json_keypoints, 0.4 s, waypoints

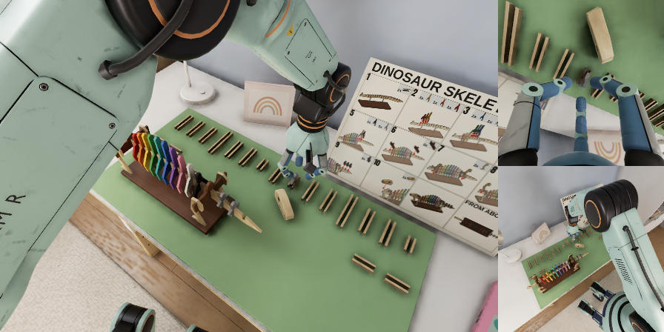R 504 -251 73, -1 0 -100, 32 95 0, 33, tips 0 -25 147, 21 12 147, -21 12 146. Base. Camera 69 -253 600, 60 18 -78, 29 -96 0
{"arm": {"points": [504.6, -251.1, 193.5, 495.4, -275.8, 73.4, 512.1, -225.5, 73.5], "thumb": [0.0, -24.6, 146.6], "index": [21.1, 12.4, 147.0], "middle": [-21.1, 12.4, 146.4]}, "base": [0.0, 0.0, 0.000]}

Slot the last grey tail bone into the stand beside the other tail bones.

{"arm": {"points": [503.3, -250.5, 189.7, 494.9, -275.4, 69.7, 511.5, -225.2, 69.7], "thumb": [0.0, -24.8, 146.6], "index": [21.0, 12.5, 147.0], "middle": [-21.4, 12.5, 146.4]}, "base": [0.0, -0.1, 0.000]}
